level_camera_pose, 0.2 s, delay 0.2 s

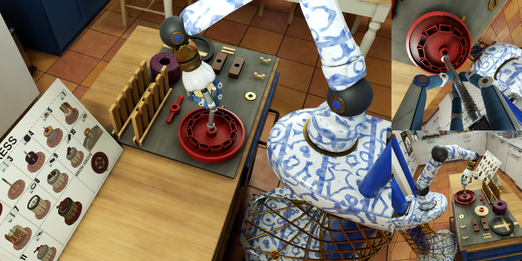R 47 761 685, 39 92 -11, 88 -40 -24, 10, tips 0 -16 145, 10 6 146, -10 5 145. Base. Camera 938, 0 79 62, 100 0 0
R512690421539592489588460476010t500500500i500500500m500500500 B500500500

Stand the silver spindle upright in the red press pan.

R511690422538592489588460476016t500516491i467485473m532488476
